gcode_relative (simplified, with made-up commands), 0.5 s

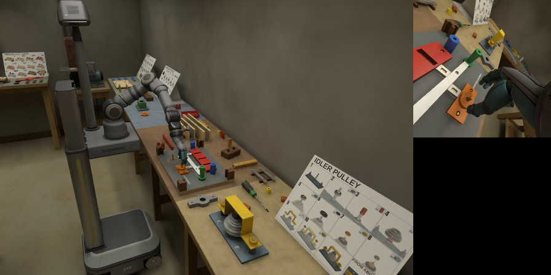R 312 -426 86, -2 -1 -100, -5 -100 1, 51, tips 13 7 105, 18 71 105, 3 71 105. Base. Camera -92 -1558 765, 39 82 -42, 91 -42 2

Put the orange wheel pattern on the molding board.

G91 G1 X1.8 Y5.0 Z13.7 A0.0 B0.0 C2.0 S51.4
M100 (index) -0.1 0.9 0.0
M100 (middle) 0.0 0.9 0.0
